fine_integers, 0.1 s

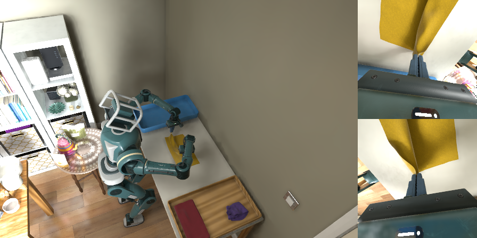R 449 -129 880, -14 2 -99, 98 -16 -14, 2. L 447 147 875, -14 -2 -99, -97 -18 14, 2. Base. Camera -37 -1085 2451, 27 62 -73, 93 -36 4
44857,-12934,88032,-23048,-19671,1363,163,44715,14733,87540,23248,-19452,-1482,151,0,0,0

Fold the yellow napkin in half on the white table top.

47482,-13125,87326,-23875,-18143,1525,74,47396,14730,86735,24084,-17937,-1579,0,1,-12,0
